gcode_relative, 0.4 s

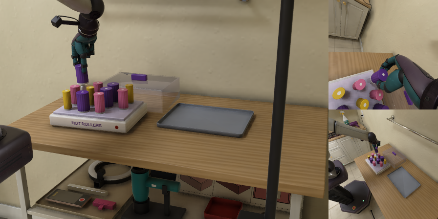R 547 -22 157, 0 0 -100, 71 70 0, 31, tips 15 22 124, 24 69 125, 6 69 125, -10 43 56, -22 42 51. Base. Camera -653 -699 488, 90 29 -34, 30 -95 -2

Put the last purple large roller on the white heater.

G91 G1 X-2.3 Y-2.6 Z-3.7 A1.0 B1.3 C0.0 S16.8
